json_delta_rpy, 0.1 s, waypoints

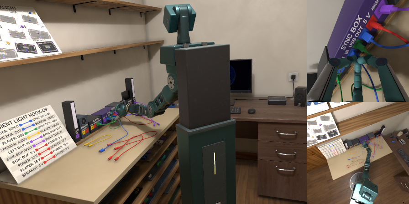R 779 202 879, 59 57 -57, -39 -42 -82, 2, tips 0 -11 152, 7 4 146, -7 4 147. Base. Camera -994 587 1426, 90 -37 -25, -40 -91 -9

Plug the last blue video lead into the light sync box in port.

{"arm": {"position": {"x": 5.8, "y": 8.3, "z": 1.2}, "rotation": {"roll": -0.5, "pitch": 0.0, "yaw": 0.3}, "grip": 0.00, "thumb": {"thumb_x": 0.0, "thumb_y": 0.0, "thumb_z": -0.4}, "index": {"index_x": -13.2, "index_y": -7.6, "index_z": -9.4}, "middle": {"middle_x": 13.9, "middle_y": -7.9, "middle_z": -10.1}}, "base": {"forward": 0.2, "left": 0.0, "turn_left": 0.1}}
